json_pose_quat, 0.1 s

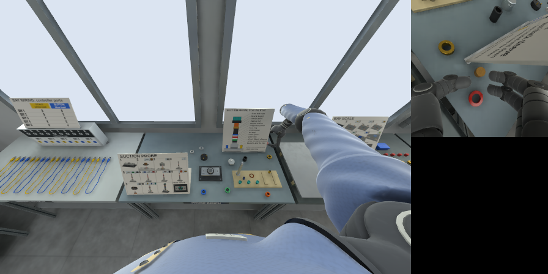R 774 -634 46, -15 56 -82, 75 61 28, 31, tips 0 -27 158, 15 26 160, -15 26 160. Base. Head -9 48. Camera 136 -22 945, 66 -10 -75, -16 -99 0
{"arm": {"position": [0.774, -0.634, 0.046], "rotation": [0.187, -0.375, -0.876, -0.239], "gripper": 0.031, "thumb": [0.000, -0.027, 0.158], "index": [0.015, 0.026, 0.160], "middle": [-0.015, 0.026, 0.160]}, "base": [0.000, 0.000, 0.000], "head": [-0.156, 0.839]}

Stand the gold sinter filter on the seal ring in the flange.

{"arm": {"position": [0.773, -0.630, 0.043], "rotation": [0.189, -0.369, -0.877, -0.243], "middle": [-0.015, 0.027, 0.160]}}
